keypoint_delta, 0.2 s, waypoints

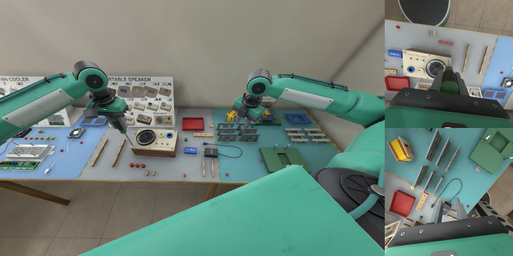R 223 431 396, 0 100 -1, 64 0 -77, 30. L -296 390 353, -1 100 -2, -100 -1 7, 29. Base. Head -20 49. Camera 619, 0 75 66, 100 0 0

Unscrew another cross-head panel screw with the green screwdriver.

R500500500 L500500500528500499470499503 B500500500 E500500
